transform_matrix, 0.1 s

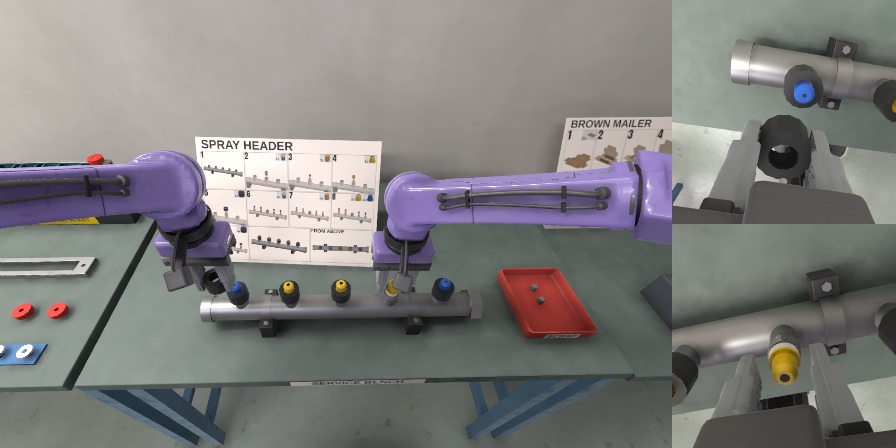R 458 -109 126, 0 0 -100, -1 -100 0, 40. L 426 205 182, 0 0 -100, 0 -100 0, 36. Base. Head 0 46. Camera 131 0 623, 70 0 -72, 0 -100 0
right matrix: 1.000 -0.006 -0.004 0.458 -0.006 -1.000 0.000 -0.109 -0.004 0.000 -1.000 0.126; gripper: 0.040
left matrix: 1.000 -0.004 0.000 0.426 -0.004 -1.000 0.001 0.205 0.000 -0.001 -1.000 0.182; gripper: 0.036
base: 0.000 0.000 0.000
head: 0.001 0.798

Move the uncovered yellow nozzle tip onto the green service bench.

right matrix: 1.000 -0.006 -0.004 0.458 -0.006 -1.000 0.001 -0.110 -0.004 -0.001 -1.000 0.126; gripper: 0.000
left gripper: 0.000
